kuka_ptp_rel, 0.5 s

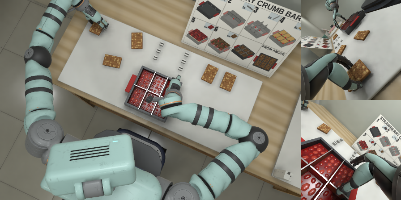R joints 79 48 -71 130 79 -109 134, 429 -55 73, 0 10 -100, 100 0 0, 77, tips 13 -5 105, 18 84 106, 3 85 105. L joints 64 53 -38 45 141 -113 -55, 573 355 33, 0 0 -100, 3 100 0, 47, tips 13 -9 105, 17 -69 105, 4 -69 105. Torso joints 243. Base. Camera 181 -77 1112, 16 7 -98, 41 -91 0

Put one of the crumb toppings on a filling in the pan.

R: PTP_REL {A1 -4.78, A2 7.38, A3 7.09, A4 -2.69, A5 -3.01, A6 17.20, A7 -30.59}
R: GRIP(80.6)
R: SET_thumb({thumb_x -0.1, thumb_y -2.1, thumb_z -0.1})
R: SET_index({index_x 0.1, index_y 1.4, index_z -0.2})
R: SET_middle({middle_x 0.0, middle_y 1.4, middle_z 0.0})
L: PTP_REL {A1 -6.42, A2 8.99, A3 1.43, A4 36.92, A5 -2.05, A6 12.48, A7 20.59}
L: GRIP(30.6)
L: SET_thumb({thumb_x 0.9, thumb_y -8.5, thumb_z -1.8})
L: SET_index({index_x 0.1, index_y 6.7, index_z -0.9})
L: SET_middle({middle_x 0.0, middle_y 3.9, middle_z -0.8})
